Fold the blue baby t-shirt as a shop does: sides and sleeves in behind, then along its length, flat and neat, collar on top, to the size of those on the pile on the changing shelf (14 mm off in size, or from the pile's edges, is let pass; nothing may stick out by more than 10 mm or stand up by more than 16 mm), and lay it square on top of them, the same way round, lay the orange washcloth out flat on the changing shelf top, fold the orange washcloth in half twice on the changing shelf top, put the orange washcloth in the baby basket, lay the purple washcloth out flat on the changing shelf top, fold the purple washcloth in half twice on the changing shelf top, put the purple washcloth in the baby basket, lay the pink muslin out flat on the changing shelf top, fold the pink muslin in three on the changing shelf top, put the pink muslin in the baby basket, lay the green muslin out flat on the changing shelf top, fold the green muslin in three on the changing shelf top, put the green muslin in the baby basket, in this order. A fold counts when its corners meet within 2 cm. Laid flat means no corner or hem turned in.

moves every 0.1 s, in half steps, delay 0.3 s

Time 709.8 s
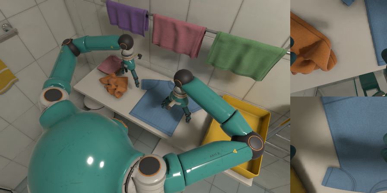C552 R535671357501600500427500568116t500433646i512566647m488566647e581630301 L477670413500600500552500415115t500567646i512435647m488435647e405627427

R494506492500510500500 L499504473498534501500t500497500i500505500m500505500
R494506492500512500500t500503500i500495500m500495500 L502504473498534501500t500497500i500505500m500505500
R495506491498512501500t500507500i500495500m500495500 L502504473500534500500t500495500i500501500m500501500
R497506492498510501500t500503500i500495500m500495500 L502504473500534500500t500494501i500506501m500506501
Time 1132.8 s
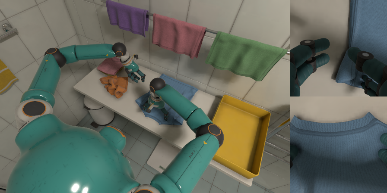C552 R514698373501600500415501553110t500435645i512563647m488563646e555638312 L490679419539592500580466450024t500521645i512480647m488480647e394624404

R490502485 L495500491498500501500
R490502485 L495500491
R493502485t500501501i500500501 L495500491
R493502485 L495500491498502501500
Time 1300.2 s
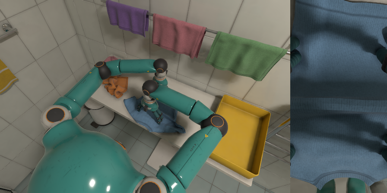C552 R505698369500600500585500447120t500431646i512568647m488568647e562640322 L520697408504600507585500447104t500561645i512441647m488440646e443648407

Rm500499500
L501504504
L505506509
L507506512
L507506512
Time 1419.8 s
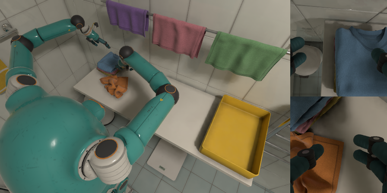C552 R469676441487586549598502521040t500471645i512528646m488528646e521632353 L426666488532588536585491447090t500554646i512447647m488447646e343622429

hold
L498500501
hold
hold
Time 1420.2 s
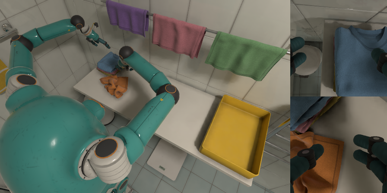C552 R469676441487586549598502522040t500471645i512528646m488528646e521632353 L426665487532588536585491447090t500554646i512447647m488447646e343622429

hold
R492500506499506506500t500499500i500501500m500501500 L495502497488504497500t500498500i500501500m500502500
R486500514497512512500t500498500i500502500m500502500 L488502492474508493500t500493500i500504500m500505500
R482500519496514514500 L487504490467508491500t500498500i500501500m500501500
R485500520497514512500t500498500i500503500m500502500 L488506492467508491500t500494500i500505500m500505500
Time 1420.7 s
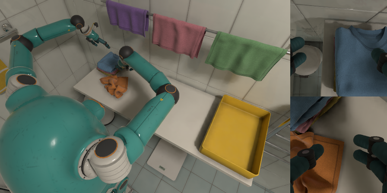C552 R469676441487586549598503521040t500471645i512528646m488528646e521633353 L426666487532588535584490447090t500554646i512447647m488447646e343622429

R485500522498514514500i500502500 L491508492470510491500t500500499i500503500m500503500
R486500524498514514500t500498500i500502500m500502500 L492508493470510491500t500498500i500505500m500505500
R484500525497514515500 L493512495468510492500t500499500
R486500527498514514500t500498500i500502500m500502500 L495512497468508492500t500500501i500501500
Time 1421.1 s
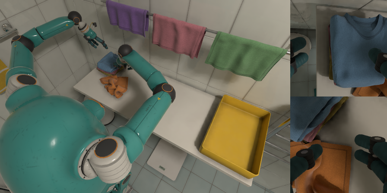C552 R466676444484586549599512512043t500469645i512530646m488530646e518634355 L423666485538591514580474446083t500550646i512450647m488450646e344623429

R485500530498514514500m500502500 L496514498468508492500t500494500i500505500m500506500
R487500531497514512500t500498500i500502500m500503500 L497514500470508491500t500497500i500503500m500502500
R486500537497518515500i500502500m500502500 L499520498481506495500t500500499i500501500m500502500
R488502543495522519500t500497500i500502500m500502500 L502526499t500493500i500507500m500506500
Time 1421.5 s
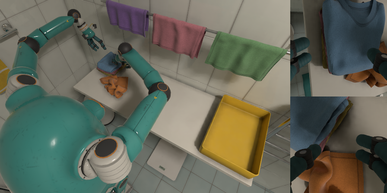C552 R463676450480585549597523501047t500467645i512532646m488531646e513635358 L422668483544589490574457449077t500548646i512454647m488455646e349627432

R490506549495524519500i500502500 L503534498t500499500i500501500m500499500
R491510550495526519500i500502500m500502500 L505538496m500498500
R491510543495524519500i500502500 L506538498m500497500
R491512533495522517500 L506538498
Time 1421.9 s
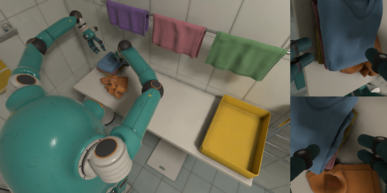C552 R460676459476583550592536486052t500465645i512534646m488534646e502635363 L422673483547585475570447453066t500542645i512459647m488460646e355631433

R491514520497514510500 L505534496i500499500
R490518510 L505532496
R494522505500502500500 L506528495
R495526504 L508524497
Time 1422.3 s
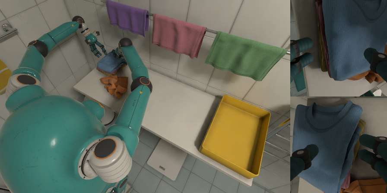C552 R458678467473582551584546471054t500464645i512535646m488535646e494634365 L423680482547585476570447452069t500544645i512458647m488457646e355634433

R498518501 L504516499
L500506500
hold
hold
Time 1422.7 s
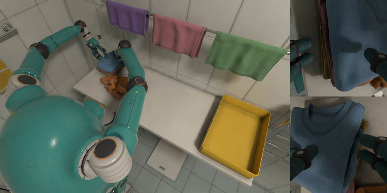C552 R456683469474582551582547468055t500464645i512536646m488535646e489636366 L425687481547585476570447453070t500544645i512457647m488457646e356637433

hold
hold
R498500501 L498498501495500491500
R497500502 L497496502489502483500
R494500502 L494496502487502480500
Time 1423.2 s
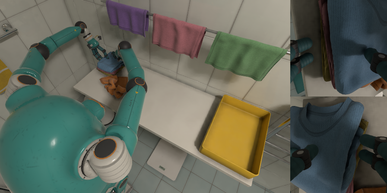C552 R456683469474582551583547468055t500464645i512536646m488535646e489636366 L425687481547585476570447453070t500544645i512457647m488457646e356637433

R494500502 L497494502489500480500
R495500504 L498496501493500488500
R495498504 L503498498
R495498504 L505500496
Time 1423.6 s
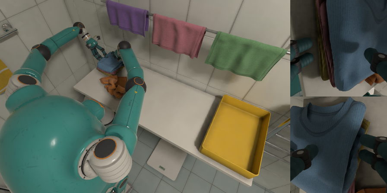C552 R455683469474582551583547468055t500464645i512536646m488535646e488636366 L424686481556577469563436456070t500544645i512457647m488457646e357639433

R494500502 L505502496
R492502503 L503500498
R494500505 L505500496
R494500505 L506500498
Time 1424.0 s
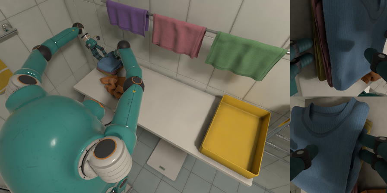C552 R454683470473582551582547468055t500464645i512536646m488535646e486635367 L425686481559574468561433458070t500544645i512457647m488457646e357640433

R495500504 L506500498
R494500502 L506500498
R494500502 L503500498
hold
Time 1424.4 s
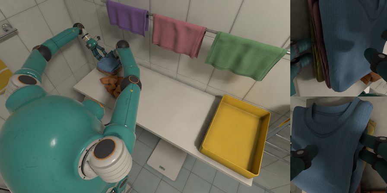C552 R453683471474582552583547468055t500464645i512536646m488536646e483634367 L426686480559574468561433458070t500544645i512457647m488457646e357640433

L502500499
R498502501
L500500500
hold
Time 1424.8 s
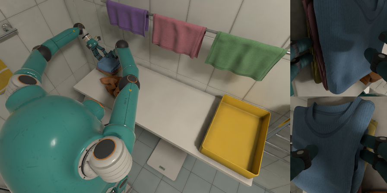C552 R452683471474582551583547468055t500464645i512536646m488537646e481634368 L426686480559574468561433458070t500544645i512457647m488457646e357640432

R498500501
R498498501m500498501
R498496501
R500496500 L502500499i500501500
L503500498
